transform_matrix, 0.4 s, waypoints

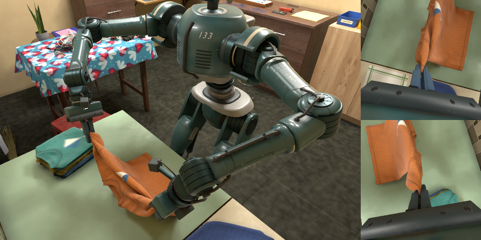R 531 -68 143, 17 42 -89, 98 -3 17, 3. L 528 316 146, 17 -42 -89, -99 -4 -17, 5. Base. Camera 747 640 738, -53 -59 -61, -75 67 -1
right matrix: -0.040 0.985 0.169 0.531 0.907 -0.035 0.420 -0.068 0.419 0.170 -0.892 0.143; gripper: 0.003
left matrix: -0.038 -0.985 0.168 0.528 -0.906 -0.037 -0.421 0.316 0.421 -0.168 -0.892 0.146; gripper: 0.005
base: 0.000 0.000 0.000

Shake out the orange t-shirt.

right matrix: -0.037 0.985 0.171 0.532 0.909 -0.038 0.415 -0.067 0.415 0.170 -0.894 0.141
left matrix: -0.035 -0.985 0.171 0.530 -0.908 -0.040 -0.416 0.316 0.417 -0.170 -0.893 0.144; gripper: 0.003
